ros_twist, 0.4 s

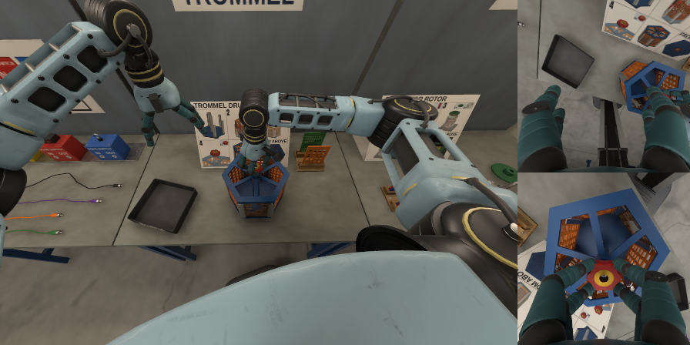R 438 -124 232, 0 1 -100, -51 86 1, 20, tips 19 -17 130, 19 19 130, -19 18 130, -19 -18 130. L 516 67 377, 0 0 -100, 0 -100 0, 112, tips 19 66 131, 19 -66 131, -19 -66 131, -19 66 131. Base. Camera 123 -24 694, 52 -18 -83, -33 -94 0

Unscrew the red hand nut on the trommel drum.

right_twist: {linear: {x: -0.001, y: -0.003, z: 0.000}, angular: {x: 0.00, y: 0.00, z: 1.88}}
right_gripper: {position: 0.005}
right_thumb: {thumb_x: 0.000, thumb_y: 0.000, thumb_z: 0.000}
right_index: {index_x: 0.000, index_y: 0.000, index_z: 0.000}
right_middle: {middle_x: 0.000, middle_y: 0.000, middle_z: 0.000}
right_ring: {ring_x: 0.000, ring_y: 0.000, ring_z: 0.000}
left_twist: {linear: {x: 0.000, y: 0.000, z: 0.000}, angular: {x: 0.00, y: 0.00, z: 0.00}}
left_gripper: {position: 0.112}
left_thumb: {thumb_x: 0.000, thumb_y: 0.000, thumb_z: 0.000}
left_index: {index_x: 0.000, index_y: 0.000, index_z: 0.000}
left_middle: {middle_x: 0.000, middle_y: 0.000, middle_z: 0.000}
left_ring: {ring_x: 0.000, ring_y: 0.000, ring_z: 0.000}
cmd_vel: {linear: {x: 0.000, y: 0.000}, angular: {z: 0.000}}
